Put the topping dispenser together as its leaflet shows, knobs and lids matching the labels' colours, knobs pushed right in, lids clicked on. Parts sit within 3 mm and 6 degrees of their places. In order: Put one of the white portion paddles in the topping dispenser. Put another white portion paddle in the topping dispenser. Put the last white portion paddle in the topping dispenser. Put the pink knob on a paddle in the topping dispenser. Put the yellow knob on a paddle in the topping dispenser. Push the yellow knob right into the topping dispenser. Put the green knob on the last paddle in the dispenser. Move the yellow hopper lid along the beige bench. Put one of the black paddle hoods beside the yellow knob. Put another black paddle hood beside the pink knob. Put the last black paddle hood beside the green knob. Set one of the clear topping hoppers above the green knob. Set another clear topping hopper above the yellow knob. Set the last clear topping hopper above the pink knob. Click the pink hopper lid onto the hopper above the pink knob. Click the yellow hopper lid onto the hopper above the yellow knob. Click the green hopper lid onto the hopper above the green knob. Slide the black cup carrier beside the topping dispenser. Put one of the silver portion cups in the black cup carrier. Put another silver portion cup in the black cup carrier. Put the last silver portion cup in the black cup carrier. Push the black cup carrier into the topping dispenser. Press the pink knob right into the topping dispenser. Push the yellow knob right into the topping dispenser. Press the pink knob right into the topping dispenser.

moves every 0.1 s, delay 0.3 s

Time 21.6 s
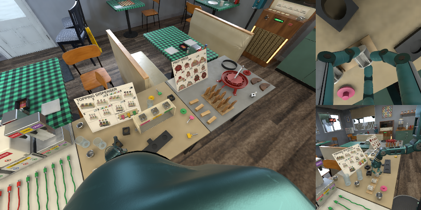C554 R438716299515599508588491453028t500473652i511506647m476514652e496648245 E475555

R509466509500499499500i502501501m511494496
R513463512t500508497i503502501m510495496
R517462515500499499500
R518463517500498499500
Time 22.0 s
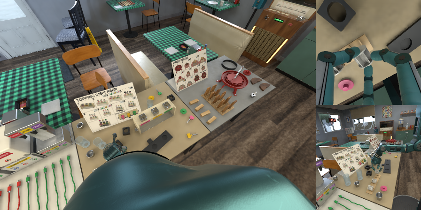C554 R440706301515598509588491453029t500473652i512507648m476514652e496648244 E475555

R519468520t500509497i499500500m511494496
R519475524500499498500i498499499m512494495
R521482528t500510496m512493495
R524487532
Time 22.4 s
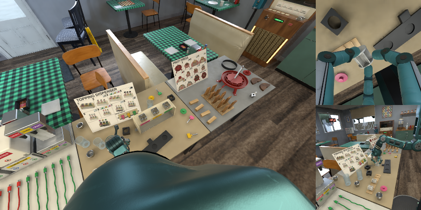C554 R447690308515598509589490455031t500473652i515509649m476514652e495648245 E475555

R525491534t500509497m512494496
R525493536501500499500
R526492536t500510497m513493495
R527489535m513493495
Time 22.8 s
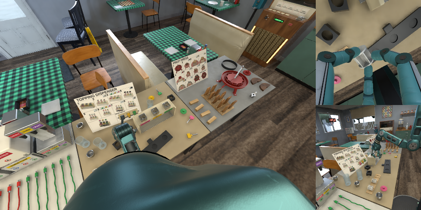C554 R457682320517598510589489456030t500473652i513508648m476514652e492647251 E475555

R525489535t500509497m512494495
R523490536i501500501m511494496
R524491535t500508497i502501501m510495496
R525491534501501499500t500507497m510495496
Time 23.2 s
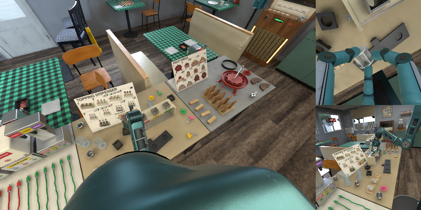C554 R468678335517598510589489456030t500473652i513508648m476514652e490646261 E475555

R527494533i502501501m509496497
R528497534t500507498i502501501m509496497
R530499534t500508497i500500499m511495496
R531501533500501500500t500509497i498499499m512494495
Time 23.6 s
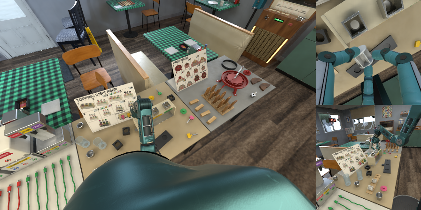C554 R479675351518598510589489455031t500473652i515508649m476514652e491643274 E475555

R532502532m512494495
R532502531501501500500t500510497m513494495
R531501531i498499499m513494495
R530500532501501500500m512494495
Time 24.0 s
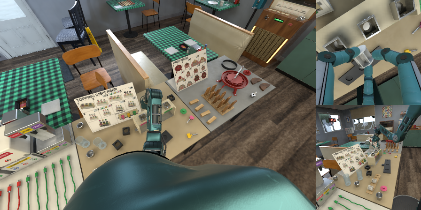C554 R492675365518598510588488454031t500473652i514508648m476514652e495637287 E475555

R529501531t500509497i501500500m512494496
R529502529501501500500t500508497i502501501m511495496
R526504526m510496496
R522505521t500507497i503501501m509496496
